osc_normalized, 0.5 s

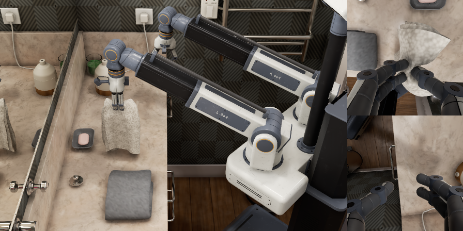R 692 55 193, 8 3 -100, 70 71 8, 34, tips 0 -26 146, 12 25 147, -12 25 147. L 544 437 243, -1 0 -100, 71 -70 -1, 3, tips 0 17 145, 12 -3 145, -12 -4 146. Camera -540 1280 1308, 53 -56 -63, -72 -70 1

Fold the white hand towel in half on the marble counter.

[0.000, 0.000, 0.000, 0.000, 0.000, 0.000, 0.46, 0.000, 0.000, 0.000, 0.000, 0.000, 0.000, 0.000, 0.000, 0.000, 0.181, -0.176, -0.206, -0.008, -0.010, 0.011, 1.00, 0.000, 0.000, 0.000, 0.000, 0.000, 0.000, 0.000, 0.000, 0.000]
